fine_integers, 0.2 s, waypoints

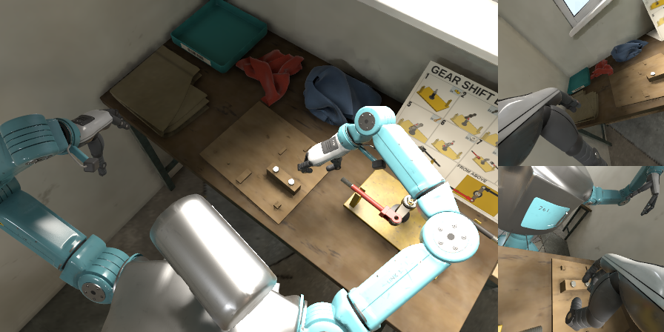R 523 -176 951, 0 -1 -100, -34 94 -1, 20, tips 16 23 107, 16 73 108, 6 44 75. L 377 276 1160, 0 0 -100, -100 0 0, 96, tips 15 12 123, 21 -106 124, 4 -106 125. Base. Camera 76 -144 1830, 43 16 -89, 24 -97 -5
52254,-17570,95099,-5362,30915,-100,2045,1640,2316,10666,1644,7325,10781,647,4397,7463,37701,27621,115957,22212,-22200,40,9600,1518,1199,12309,2119,-10567,12423,411,-10621,12529,0,0,0

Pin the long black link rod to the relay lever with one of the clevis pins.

54190,-12960,93099,-1824,31271,-8,2042,1640,2016,10666,1644,7225,10781,647,4397,7363,37730,27664,115920,22191,-22303,30,9600,1518,1198,12310,2119,-10567,12423,411,-10621,12529,-11,25,6
